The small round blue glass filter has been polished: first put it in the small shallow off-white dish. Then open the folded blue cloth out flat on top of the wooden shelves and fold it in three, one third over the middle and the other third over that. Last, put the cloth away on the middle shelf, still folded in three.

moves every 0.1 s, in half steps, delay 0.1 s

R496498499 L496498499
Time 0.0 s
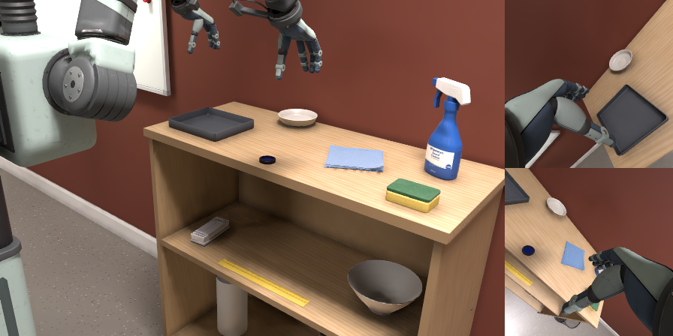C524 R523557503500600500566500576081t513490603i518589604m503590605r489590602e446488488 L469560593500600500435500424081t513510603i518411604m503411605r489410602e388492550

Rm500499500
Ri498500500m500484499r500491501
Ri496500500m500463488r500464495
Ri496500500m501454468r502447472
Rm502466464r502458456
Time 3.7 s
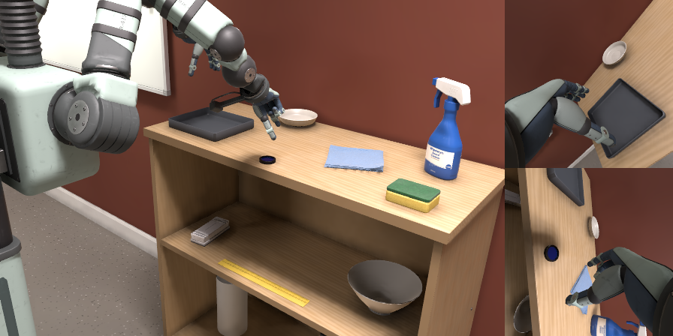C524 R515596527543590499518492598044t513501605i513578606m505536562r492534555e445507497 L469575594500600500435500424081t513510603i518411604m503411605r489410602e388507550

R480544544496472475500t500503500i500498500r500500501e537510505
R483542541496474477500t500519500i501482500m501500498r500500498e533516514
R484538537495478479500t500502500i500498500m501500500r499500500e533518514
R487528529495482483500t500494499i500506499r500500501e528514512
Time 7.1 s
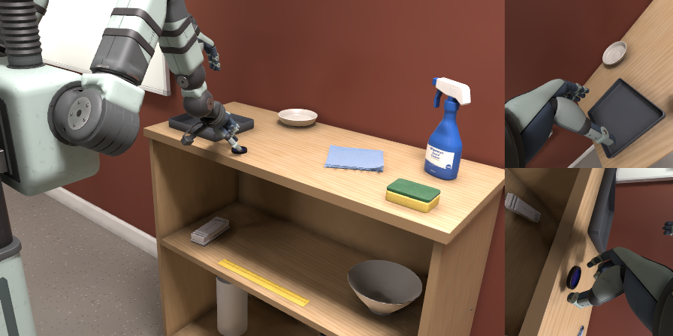C524 R492617557563577512483499598039t513504604i513575605m506536562r492534556e455513502 L469575594500600500435500424081t513510603i518411604m503411605r489410602e388507550

R503508499
R501508498
R499508497
R496508499
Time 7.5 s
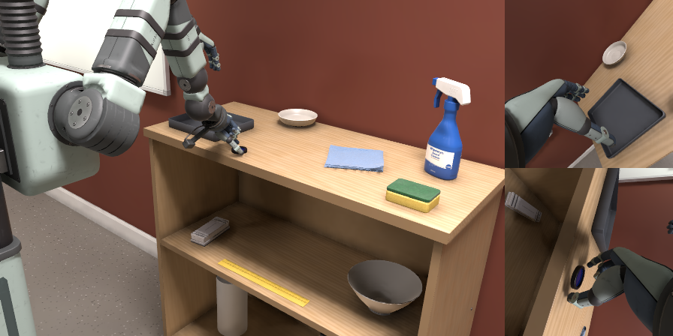C524 R493619557563577512483499598039t513504604i513575605m506536562r492534556e456515504 L469575594500600500435500424081t513510603i518411604m503411605r489410602e388507550

R498508499
R498498499
hold
hold
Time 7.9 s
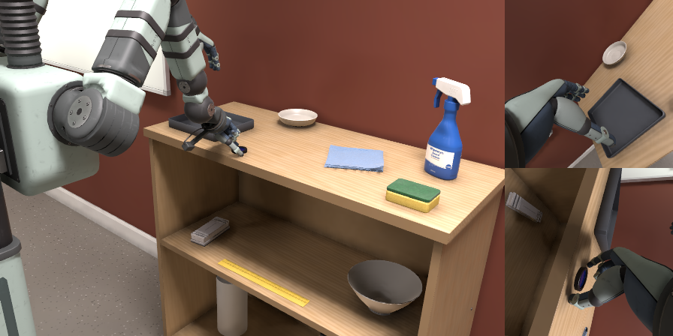C524 R493620557563577512483499598039t512504604i513575605m506536562r492534556e456515505 L469575594500600500435500424081t513510603i518411604m503411605r489410602e388507550

hold
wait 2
Rt500501500i500498500
Rt500505500i500495500
Ri500495500
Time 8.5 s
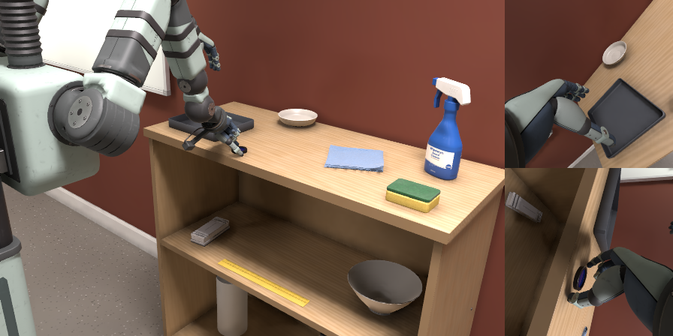C524 R493620557563577512483499598039t513504604i513574605m506536562r492534556e456515504 L469575594500600500435500424081t513510603i518411604m503411605r489410602e388507550

Rt500505500i500495500
Rt500504500i500495500
Rt500504500i499495500
Rt500504500i499495500
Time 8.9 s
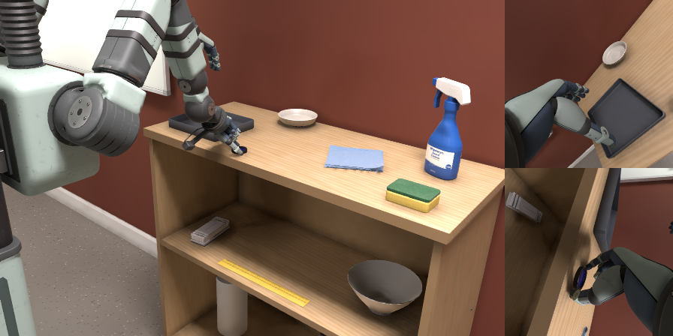C524 R493620557563577512483499598029t512510604i513567605m506536562r492534556e456515504 L469575594500600500435500424081t513510603i518411604m503411605r489410602e388507550

Rt500504500i500495500
Rt500501500i500499500
R498500499t501504500i501496500
R498502499t501508499i501492498m500500498r500500498
Rt501510499i501490498m500500497
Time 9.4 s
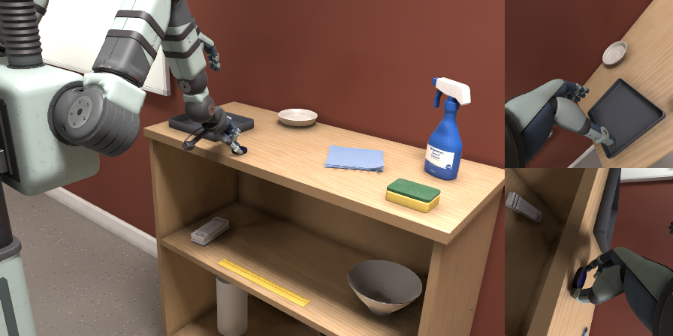C524 R493620557563577512483499598025t512512604i513564605m506536562r492534555e456515504 L469575594500600500435500424081t513510603i518411604m503411605r489410602e388507550

R499504497t501512499i501490499r500500497
Rt502512499i501491499m500500497
Rt503511499r500500498
Ri501490498m500500497r500500498
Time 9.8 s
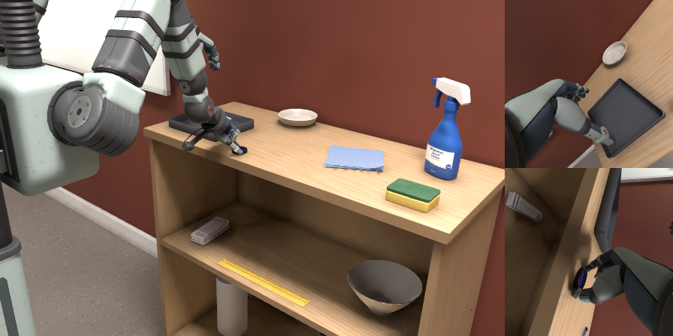C524 R493620557563577512483499598024t511513604i512563605m506536558r492534552e456515505 L469575593500600500435500424081t513510603i518411604m503411605r489410602e388507550

hold
Rm500500497r500500498
hold
Rm500500498r500501498
hold
R500502500
R502494501t504511499m500501499r500501499
R505484504
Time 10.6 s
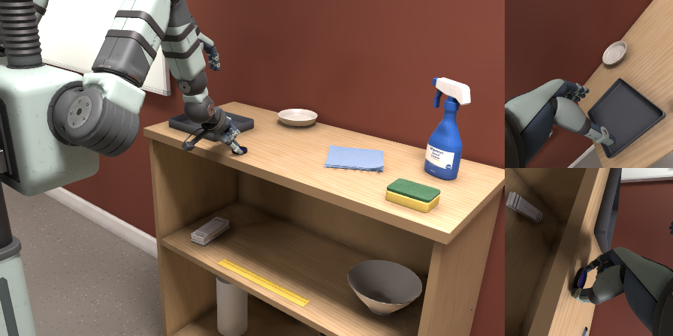C524 R493620557563577512483499598024t511513604i512562605m506536554r492535548e456515505 L469575594500600500435500424081t513510603i518411604m503411605r489410602e388507550

R510470512
R515458523t500508499i501494499r500501499
R528452540t499505499i500496499m500500501r500501500
R540454555m500500502r500500501
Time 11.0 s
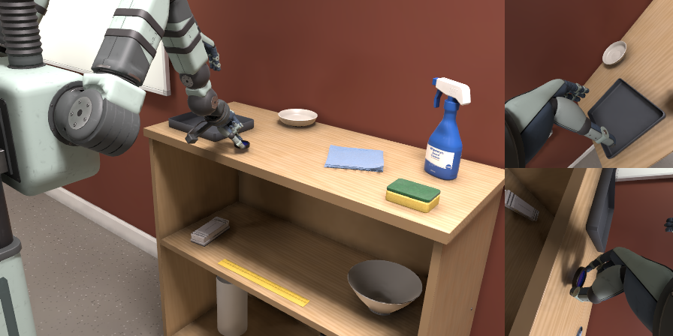C524 R495615559563577512483499598024t514513605i512563605m506537553r491536548e456513502 L469575594500600500435500424081t513510603i518411604m503411605r489410602e388507550

R551464570m500500503r500499502
R558472581i501495500r500499502
R562478586
R562482586t500506500i501493500
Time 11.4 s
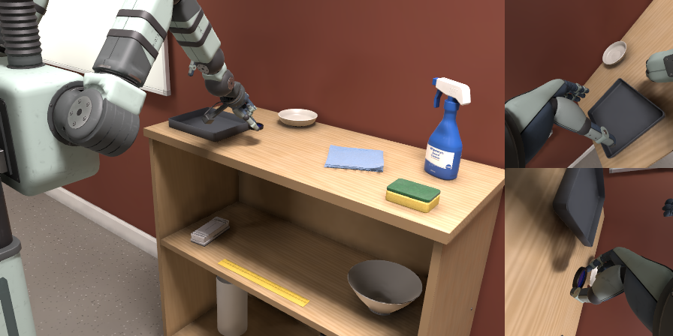C524 R505608574563577512483499598025t513513604i512563605m506537556r492535549e459515503 L469575594500600500435500424081t513510603i518411604m503411605r489410602e388507550

R560488586503496499500t500507499i501492499
R562496586504494499500t500509499i501491499m500500499r500500499
R564502587504494499500t500510499m500500498r500500498
R562508586503492499500t500511499i501490498r500501498
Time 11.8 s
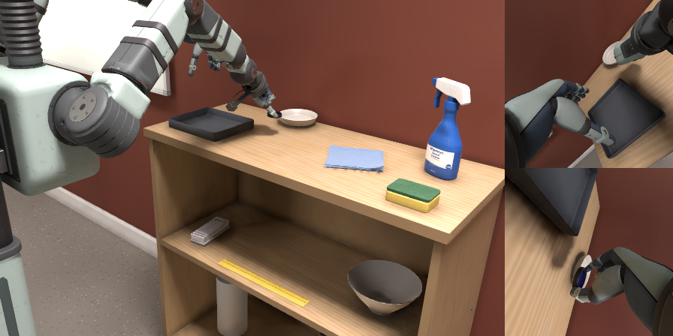C524 R519606592563577514481498598025t513513604i512563606m506537556r492535549e466527511 L469575594500600500435500424081t513510603i518411604m503411605r489410602e388507550

R557508578503492497500m500500498
R548506566505494498500
R535504549505496498500r500500499
R523502530
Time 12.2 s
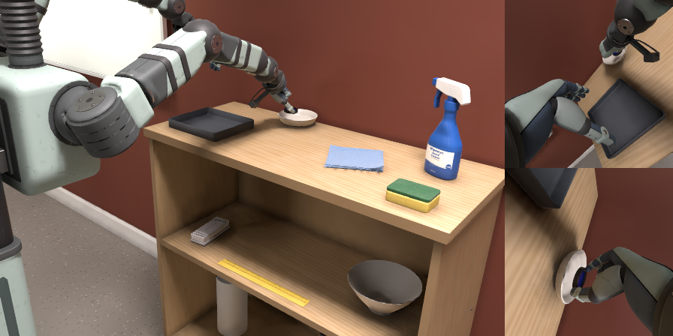C524 R531608609562576518476497597024t513513605i512562605m506538553r491536548e475547518 L469575594500600500435500424081t513510603i518411604m503411605r489410602e387507550

R510498512
R501496503t500509499i501492499
Rt500506499i501495499r500500501
Rt500505499i501496499m500500502r500499502
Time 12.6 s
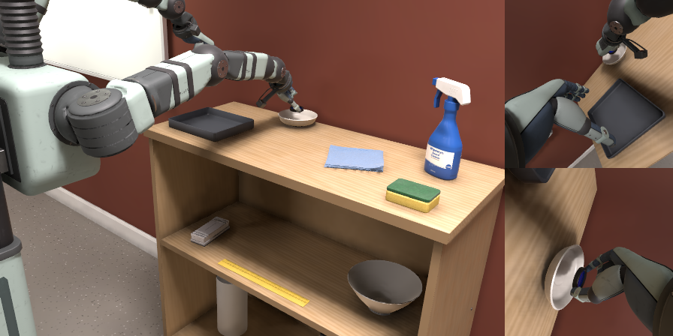C524 R534609614563576520475496597024t513513605i512563605m506537553r492536547e477558520 L469575594500600500435500424081t513510603i518411604m503411605r489410602e387507550

hold
Rm500500503r500499502
R495498496t499505500
hold
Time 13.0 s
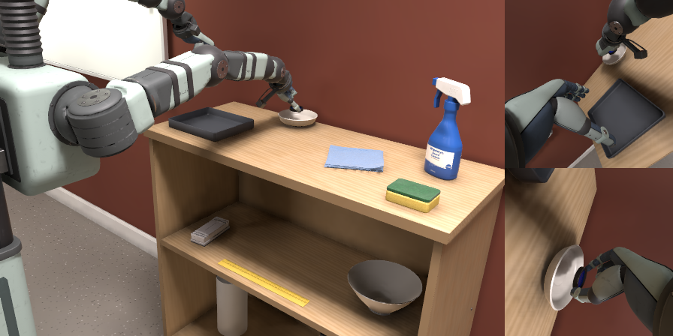C524 R534609614563575520475496597025t513513604i513563605m506537556r492535549e477558520 L469575594500600500435500424081t513510603i518411604m503411605r489410602e387507550

hold
R496498494
hold
hold
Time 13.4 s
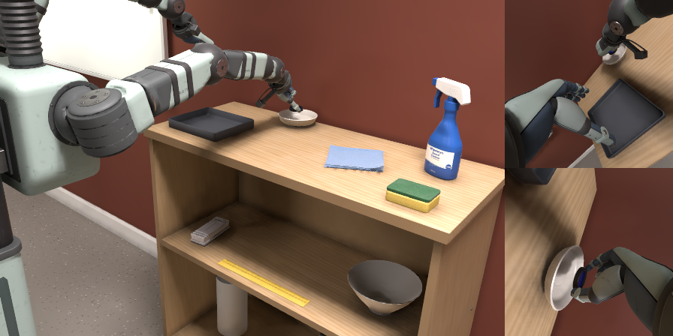C524 R534608614563575520475496597025t512513605i513563605m506537556r492535550e476557520 L469575594500600500435500424081t513510603i518411604m503411605r489410602e387507550

R499506497
R498516499t501505499r500500501
R500526500498498499500
R499530502
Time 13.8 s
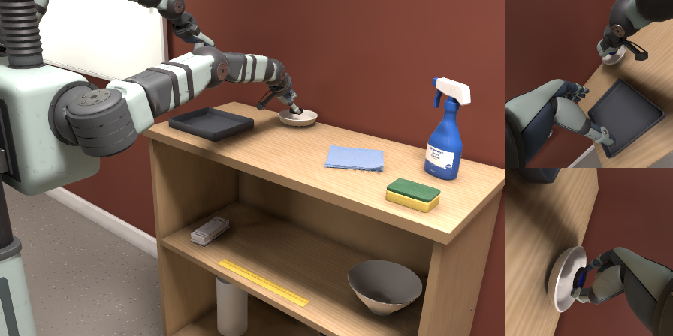C524 R534611614563575520475496597025t512513605i513563605m506537556r492535550e477559520 L469575594500600500435500424081t513510603i518411604m503411605r489410602e387507550

R500528500
R499520497
hold
R496502494
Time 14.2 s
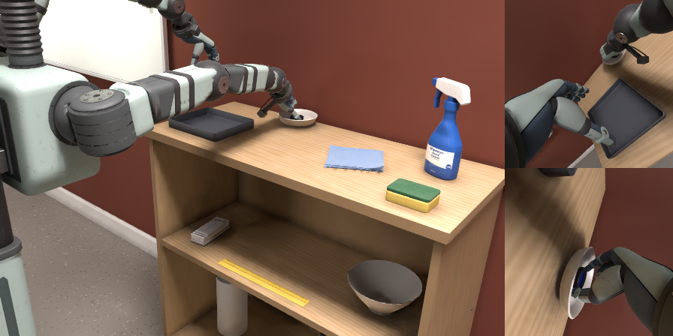C524 R535616615563575520474497596025t513513604i513563605m506537556r492535550e477566521 L469575594500600500435500424081t513510603i518411604m503411605r489410602e387507550

hold
R495498496
hold
hold
hold
